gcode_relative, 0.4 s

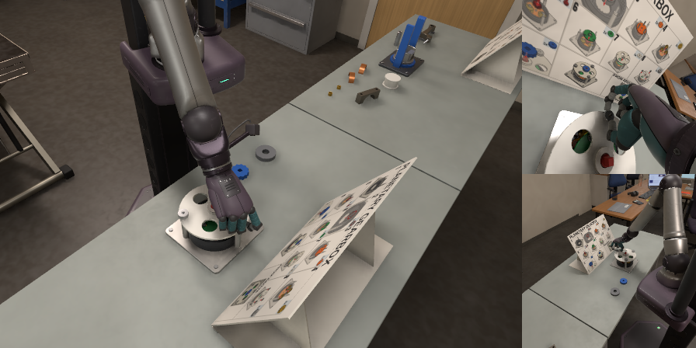R 534 -97 865, 0 0 -100, 100 1 0, 4, tips 6 33 108, 27 59 109, 6 45 69, -10 42 61, -22 41 56. Base. Camera 941 -363 1518, -56 43 -71, 56 83 7

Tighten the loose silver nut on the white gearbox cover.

G91 G1 X0.3 Y0.1 Z-0.2 A0.0 B0.0 C0.0 S9.2
M100 (thumb) -3.6 -8.9 1.3
M100 (index) 3.5 10.0 1.7
